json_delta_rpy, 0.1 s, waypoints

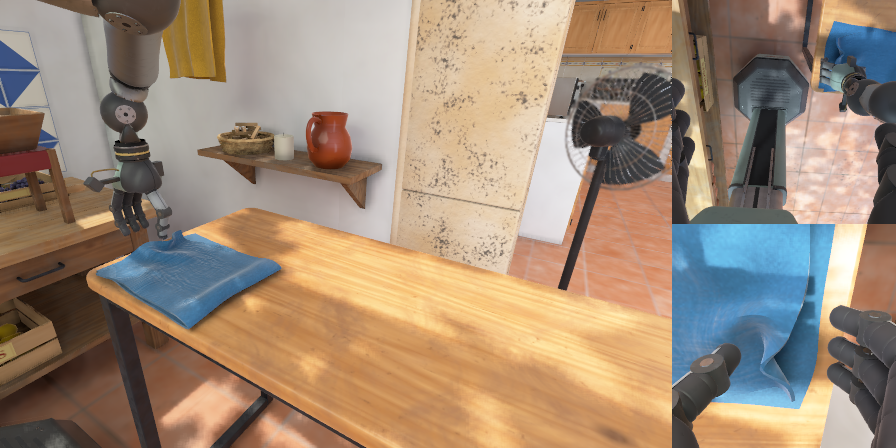R 408 -241 842, 0 -1 -100, -11 99 -1, 62, tips 0 -40 145, 23 39 147, 0 39 147, -23 39 147. L 481 -64 1329, 0 0 -100, 0 -100 0, 126, tips 0 76 145, 23 -74 147, 0 -74 147, -23 -74 147. Camera 18 -933 1154, 79 47 -39, 52 -86 2

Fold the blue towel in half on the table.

{"right": {"position": {"x": 0.3, "y": 0.2, "z": 25.1}, "rotation": {"roll": -0.1, "pitch": 0.2, "yaw": 0.0}, "grip": 0.52, "thumb": {"thumb_x": 0.0, "thumb_y": -1.4, "thumb_z": 0.0}, "index": {"index_x": 0.0, "index_y": 1.9, "index_z": 0.0}, "middle": {"middle_x": 0.0, "middle_y": 1.2, "middle_z": -0.1}, "ring": {"ring_x": 0.0, "ring_y": 2.0, "ring_z": 0.1}}, "left": {"position": {"x": -0.3, "y": -0.5, "z": 0.2}, "rotation": {"roll": -0.1, "pitch": -0.1, "yaw": 0.0}}}
